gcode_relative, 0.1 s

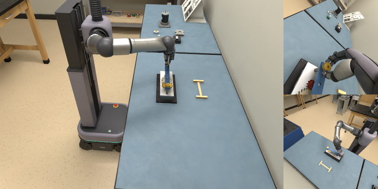R 480 -193 104, 0 -1 -100, 29 96 -1, 18, tips 12 24 104, 21 55 105, 6 55 105, -8 35 47. Base. Camera 412 -1222 770, -6 75 -66, 100 8 0

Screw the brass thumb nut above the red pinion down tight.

G91 G1 X-0.1 Y0.1 Z-0.3 A0.0 B0.0 C0.0 S3.6
